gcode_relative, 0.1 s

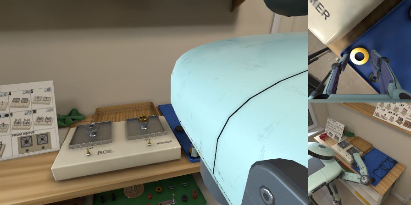R 496 8 35, 0 0 -100, 81 -58 0, 59. Base. Camera 6 233 443, 91 -13 -39, -15 -99 -4

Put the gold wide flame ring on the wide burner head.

G91 G1 X-0.1 Y0.1 Z-3.7
